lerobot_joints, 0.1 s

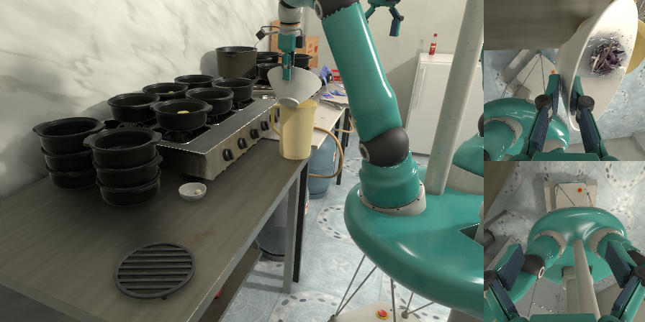R joints -59 25 64 -11 108 57, 300 56 463, 0 0 -100, 0 -100 0, 96. L joints -8 13 84 -17 78 53, 482 237 340, 12 -8 -99, 68 -72 14, 11. Torso joints 510. Camera -548 777 566, 85 -32 -42, -35 -94 0
{"right_j1.pos": -58.5, "right_j2.pos": 24.8, "right_j3.pos": 63.9, "right_j4.pos": -10.8, "right_j5.pos": 108.3, "right_j6.pos": 56.6, "right_grip.pos": 100, "left_j1.pos": -8.0, "left_j2.pos": 12.7, "left_j3.pos": 84.3, "left_j4.pos": -16.7, "left_j5.pos": 78.3, "left_j6.pos": 53.3, "left_grip.pos": 12, "t1.pos": 509.9}

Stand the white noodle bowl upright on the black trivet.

{"right_j1.pos": -58.6, "right_j2.pos": 24.7, "right_j3.pos": 64.0, "right_j4.pos": -10.9, "right_j5.pos": 108.3, "right_j6.pos": 56.7, "right_grip.pos": 100, "left_j1.pos": -6.9, "left_j2.pos": 10.9, "left_j3.pos": 86.7, "left_j4.pos": -15.2, "left_j5.pos": 75.7, "left_j6.pos": 52.1, "left_grip.pos": 0, "t1.pos": 510.1}
